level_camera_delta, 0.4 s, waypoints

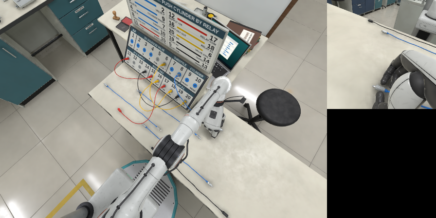R 294 890 204, 38 92 -14, -51 8 -86, 7, tips 24 46 155, 25 87 157, 9 62 105, -14 57 93, -30 56 84. Base. Camera 892, -4 93 36, 100 5 0

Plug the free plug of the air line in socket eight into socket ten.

R500503500500500500501t500500500i500500500m500500500r500500499l500500499 B500500500
